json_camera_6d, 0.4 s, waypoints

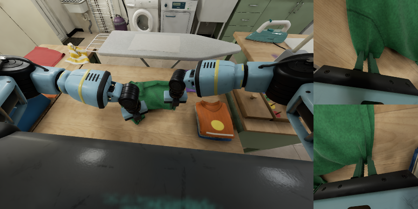R 92 15 606, 1 54 84, 100 -1 0, 11. L -101 80 564, 0 54 84, 92 -34 21, 13. Base. Head 6 57. Camera 1332, 0 -54 -84
{"right": {"position": [0.092, 0.015, 0.606], "rotation": [-0.009, -0.840, 0.542, 1.000, -0.011, 0.001], "gripper": 0.011}, "left": {"position": [-0.101, 0.080, 0.564], "rotation": [-0.401, -0.769, 0.498, 0.916, -0.339, 0.214], "gripper": 0.013}, "base": [0.000, 0.000, 0.000], "head": [0.099, 1.001]}

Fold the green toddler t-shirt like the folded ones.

{"right": {"position": [0.093, 0.015, 0.608], "rotation": [-0.011, -0.843, 0.539, 1.000, -0.010, 0.004], "gripper": 0.004}, "left": {"position": [-0.101, 0.082, 0.567], "rotation": [-0.399, -0.770, 0.498, 0.917, -0.335, 0.216], "gripper": 0.008}, "base": [0.001, 0.000, 0.000], "head": [0.099, 1.000]}
